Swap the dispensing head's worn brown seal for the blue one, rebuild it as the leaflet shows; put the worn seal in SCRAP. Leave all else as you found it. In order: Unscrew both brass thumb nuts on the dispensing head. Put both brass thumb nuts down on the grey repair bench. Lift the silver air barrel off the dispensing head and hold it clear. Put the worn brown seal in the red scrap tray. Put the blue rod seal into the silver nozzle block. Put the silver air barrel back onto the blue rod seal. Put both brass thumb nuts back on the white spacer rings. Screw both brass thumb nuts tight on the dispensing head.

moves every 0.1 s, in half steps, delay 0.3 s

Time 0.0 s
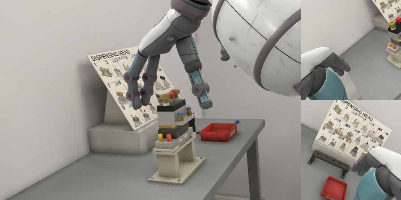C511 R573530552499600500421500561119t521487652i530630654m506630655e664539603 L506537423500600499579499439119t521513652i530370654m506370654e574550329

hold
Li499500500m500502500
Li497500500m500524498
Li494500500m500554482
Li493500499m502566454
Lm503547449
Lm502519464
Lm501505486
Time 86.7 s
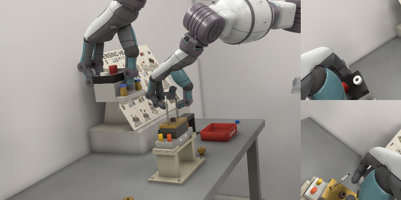C511 R509558507504600506412501547016t524533634i526583635m508554593e623505561 L478529448500600500588500453044t521475653i529411654m506410655e571488344

R501510498
R501508498
R501512498
R500508500
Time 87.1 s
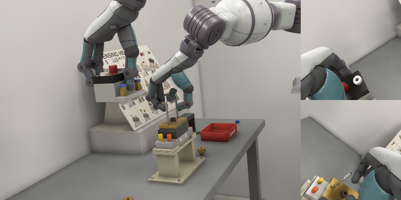C511 R509560506504600506412501547016t524533634i526583635m508554593e623505561 L478529448500600500588500453044t521475653i529411654m506410655e571488344

R500510500
R500508500
R501510498
R503508499
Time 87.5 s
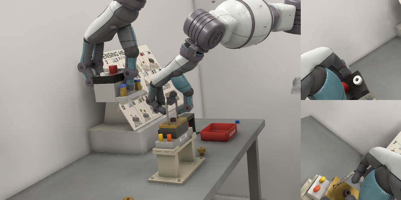C511 R509562506504600506412501547016t524533634i526583635m508554593e623506561 L478529448500600500588500453044t521475653i529411654m506410655e571488344

R503508499
R502506501
R500506500
R500506500
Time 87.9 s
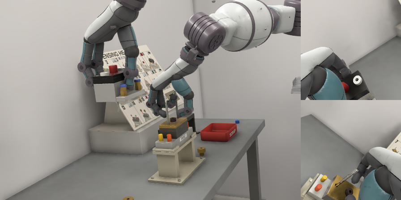C511 R509564506504600506412501547016t524533634i526583635m508554593e622507561 L478529448500600500588500453044t521475653i529411654m506410655e571488344

R502508501
R502508501
R502506501
R501506498
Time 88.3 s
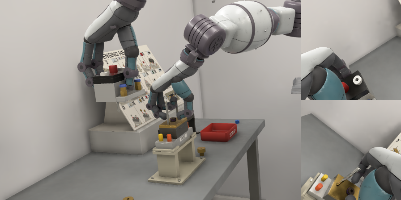C511 R508566506504600506412501547016t524533634i526583635m508554593e622508561 L478529448500600500588500453044t521475653i529411654m506410655e571488344

R502498501
R503498499
hold
hold
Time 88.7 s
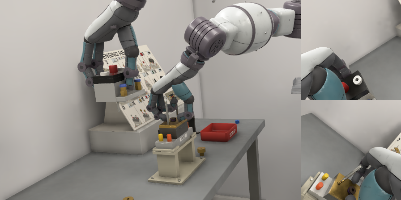C511 R508567506504600506412500547015t524533634i526583635m508554593e622509561 L478529448500600500588500453044t521475653i529411654m506410655e571487344

R500498500
hold
Rt500501500i500499501
Rt500504500i500495500
Rt500505500
Ri501495500
Ri501495500
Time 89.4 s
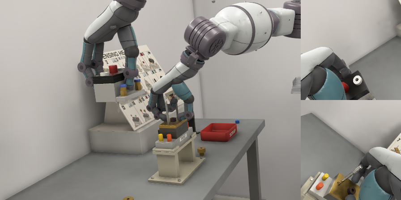C511 R508567506504600506412501547015t524533634i526583635m508554593e622509561 L478529448500600500588500453044t521475653i529411654m506410655e571488344

Ri501495500
Rt500502500i500495500
Rt500503500i500495500
Rt500504500i501495500
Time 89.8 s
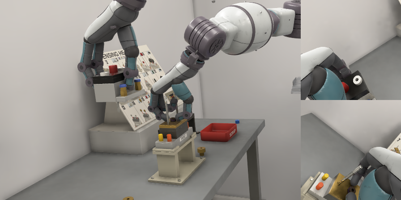C511 R508567506504600506412501547007t524538634i527576635m508554593e622509561 L478529448500600500588500453044t521475653i529411654m506410655e571488344

Rt500500499i500499499
Rt500502498i500498498m500500498
Rt500503498m500499496
Rt501504499i501497499
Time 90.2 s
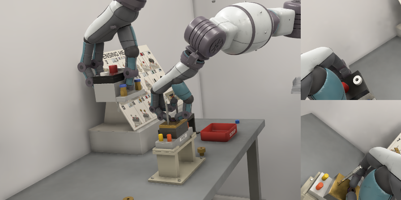C511 R508567506504600506412501547003t524540634i527571636m509554593e622509561 L478529448500600500588500453044t521475653i529411654m506410655e571488344

R503496499m500500496
R503490499i501496499m500500496
R500488500m500500496 Lt503474494i500517496
R500488500t500503499m500500496
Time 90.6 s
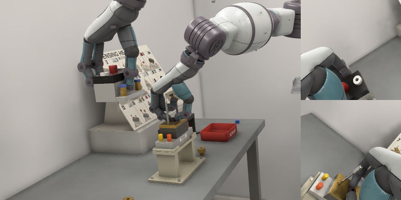C511 R508567506504600506412501547002t524540633i527572635m509554589e622509561 L478529448500600500588500453044t521475653i529411654m506410655e571488344

Ri500497499m500500497
Rt500502499m500501499
R502500501
Rm500501501
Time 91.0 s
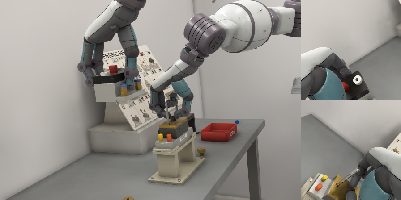C511 R508564506504600506412501547001t524541633i528571636m509554584e622508561 L478529448500600500588500453044t522475653i529411654m506410655e571488344

R502498501m500500501
R502484501
R500468500
R500450500
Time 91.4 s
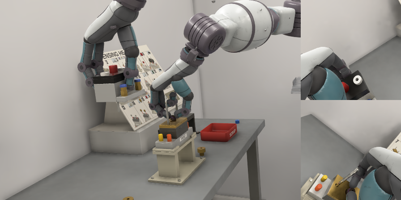C511 R508565506504600506412501547002t524540633i527571636m509555584e622508561 L478529448500600500588500453044t522475653i529411654m506410655e571488344

R503438499e507466494
R503430499e504460489
R502430501500502500500e506462489
R508444514500506500500
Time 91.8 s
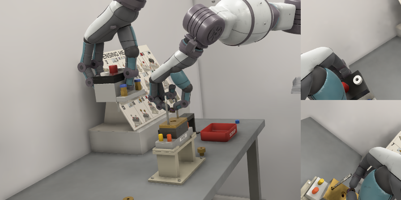C511 R508557506504600506412501547002t524540633i527571636m509555584e623506560 L478529448500600500588500453044t522475653i529411654m506410655e571488344

R518456530500510500500
R536476557500518500500
R552486577500526500500e541486550
R560504589500532500500e547490556
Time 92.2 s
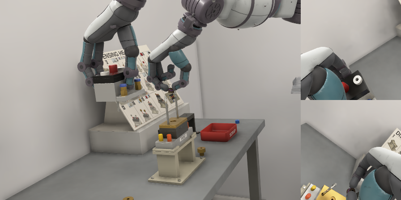C511 R510544507504600506413501549002t524540633i527571636m509555584e624498559 L478529448500600500588500453044t522475653i529411654m506410655e571487344

R562518590500534500500e545498556
R558536588501532498500m500500501e540508552
R555548585501532498500t501503499e539514549
R552558582501530498500t501504499i501496498m500500499
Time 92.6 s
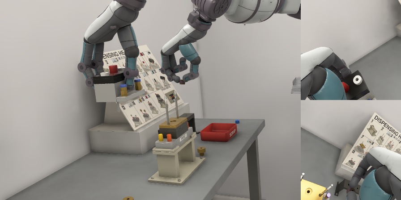C511 R520543524504600505424500565002t524540633i527571636m509555584e632495569 L478529448500600500588500453044t522475653i529411654m506410655e571488344

R550562577501530498500m500500498
R549568574501530498500m500501497
R548570572501528498500e529530537
R546574571501528498500e530530535
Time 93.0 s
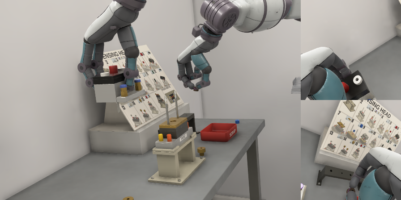C511 R531553541505600504441500580002t525541634i527571636m509555584e641499580 L478529448500600500588500453044t522475653i529411654m506410655e571488344

R545574568503528499500e527534531
R547578569503528499500e528540532
R545574568501528498500e529536530
R542570569501528498500t500503499i500497498m500499501e528536528
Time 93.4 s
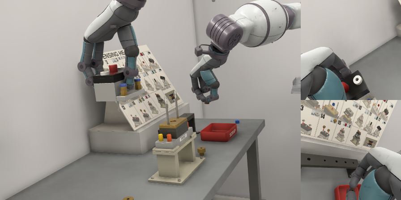C511 R541568556506600502459500591002t525541634i527571636m509555582e648505589 L478529448500600500588500453044t522475653i529411654m506410655e571487344

R542564565500528500500m500499502e525536524
R534550551500522500500m500499502e521526519
R523534534501516498500m500500502
R511514517
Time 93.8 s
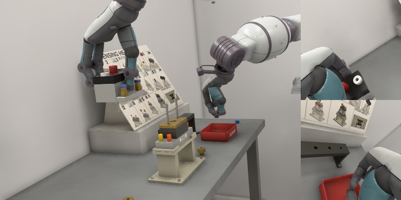C511 R550584571507600501478500598002t524541634i527571636m509555582e653514595 L478529448500600500588500453044t522475653i529411654m506410655e571488344

hold
R500498500502500501500
hold
R501500498
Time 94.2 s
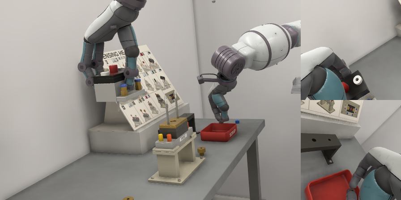C511 R554590577508600500488501599002t524540634i527571635m509555584e657518598 L478529448500600500588500453044t522475653i529411654m506410655e571488344

R497510497
R493522497
R491532496
R491534496
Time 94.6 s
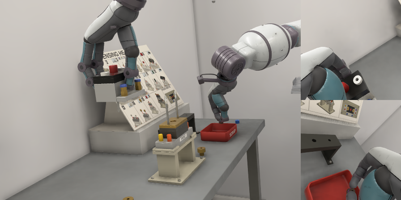C511 R554590577507600501488500599002t524540634i527571635m509555585e657518598 L478529448500600500588500453044t522475653i529411654m506410655e571488344

R494528498
R498520499e498508499
R502510501t500501500i500499500
Rt500499500i500501500
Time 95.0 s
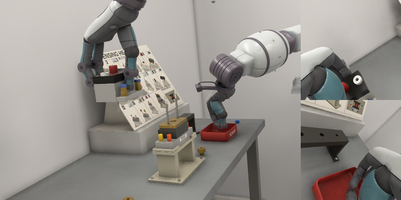C511 R552597577508600501488500599002t524540634i527571635m509555585e654522597 L478529448500600500588500453044t522475653i529411654m506410655e571488344

hold
Rt500498500i500501500
Rt500497500i499506500m500500503
Rt500495500i499509500m500500505
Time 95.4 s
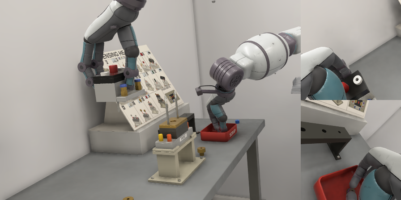C511 R552599577507600501488500599002t524540634i527571636m509555585e654523597 L478529448500600500588500453044t522475653i529411654m506410655e571488344

Rt500497500i499507500m500500506
Rm500500505
Rt500501500
hold
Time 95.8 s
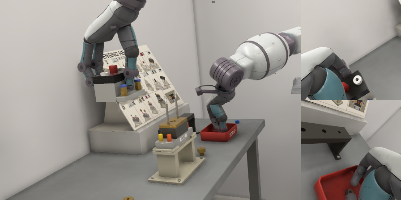C511 R552599577507600501488500599010t524536634i526578635m509554588e654523597 L478529448500600500588500453044t522475653i529411654m506410655e571488344

Rt500501499m500500501
hold
R501498498
Lt501474494m500509497
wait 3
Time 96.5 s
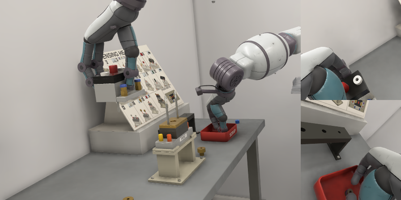C511 R552599577507600501488500599010t524537633i526580636m509554593e654523597 L478529448500600500588500453044t522475653i529411654m506410655e571488344

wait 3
R500484500
R500466500
R502448501e506470500
R508444507500502500500t500498500i500502499e510464502
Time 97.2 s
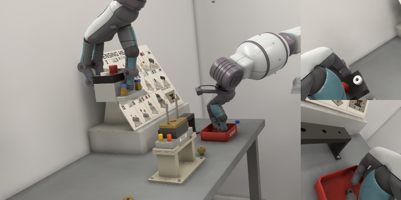C511 R552599576507600501488500599010t524537633i526580636m509554593e654523597 L478529448500600500588500453044t522475653i529411654m506410654e571488344

R522460527500512500500t500496500i500504499
R536484552500522500500i500503500
R551506573500528500500e541506526
R560512585500534500500e547508528
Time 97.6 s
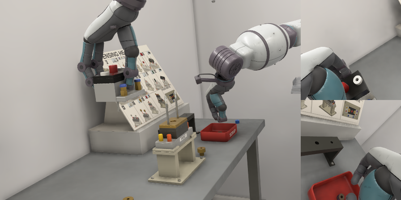C511 R552588577507600501489500599011t524536633i526581635m509554593e655518597 L478529448500600500588500453044t522475653i529411654m506410654e571487344

R563518588500536500500e544506525
R561524587500534500500e542488520
R558528584500534500500e538492519
R554526578501532498500e536508518
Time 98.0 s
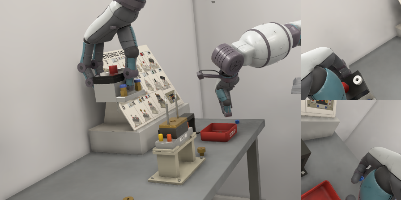C511 R563589593507600499512500599015t524533633i526583635m509554593e663518602 L478529448500600500588500453044t522475653i529411654m506410654e571488344

R541522561501524498500e525514514
R526510540502516501500e512506507
R515508516501508498500e506502502
Re498500499
